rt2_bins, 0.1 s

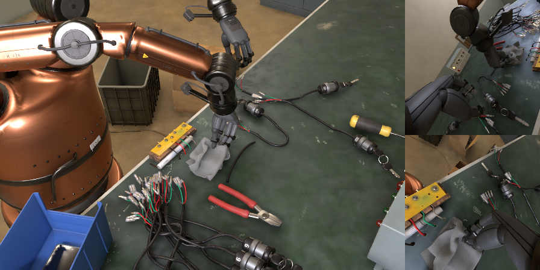R 483 213 23, 0 -52 -85, 0 85 -52, 0, tips 13 31 105, 18 42 105, 4 41 105, -11 38 103. L 418 388 145, 8 -3 -100, -94 34 -8, 24, tips 12 -21 104, 17 -58 105, 3 -57 105, -11 -58 103. Camera 933 -371 755, -47 55 -69, 79 61 -5

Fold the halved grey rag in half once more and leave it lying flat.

0 128 128 128 128 128 128 255 127 118 131 129 138 131 128 136 130 128 132 129 128 128 128 128 128 128 177 128 128 128 128 128 128 128 128 128 128 128 128
